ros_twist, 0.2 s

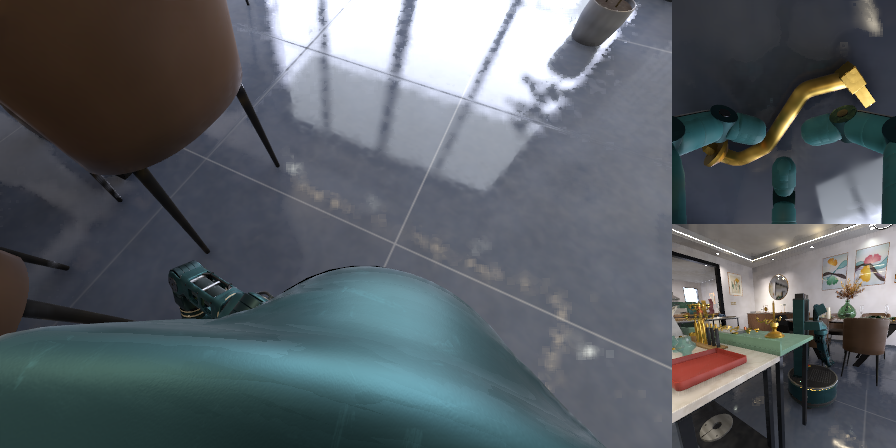R 117 384 16, 0 0 -100, 97 25 0, 30, tips 0 -24 137, 20 11 136, -20 11 137. Base. Camera 91 18 901, 44 13 -89, 28 -96 0

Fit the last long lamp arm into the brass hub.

twist: {linear: {x: 0.000, y: -0.001, z: -0.026}, angular: {x: 0.00, y: 0.00, z: 0.00}}
gripper: {position: 0.030}
thumb: {thumb_x: 0.000, thumb_y: 0.000, thumb_z: 0.000}
index: {index_x: 0.000, index_y: 0.000, index_z: 0.000}
middle: {middle_x: 0.000, middle_y: 0.000, middle_z: 0.000}
cmd_vel: {linear: {x: 0.000, y: 0.000}, angular: {z: 0.00}}
